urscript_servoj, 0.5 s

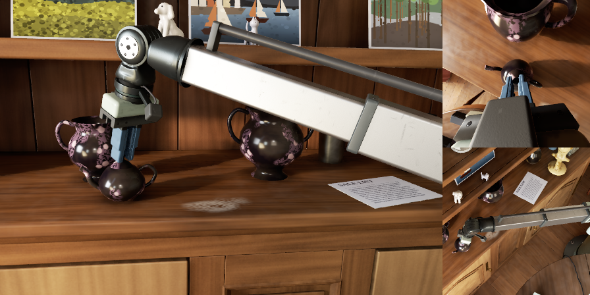R joints -61 105 261 261 -6 -88 20, 578 907 95, 24 20 -95, 64 -77 0, 14. Camera -176 817 297, 96 -14 -24, -13 -99 3
servoj([-1.0672, 1.8355, 0.261, 0.261, -0.1126, -1.5393, 0.3567])
rq_move(218)

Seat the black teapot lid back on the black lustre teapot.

rq_move(175)
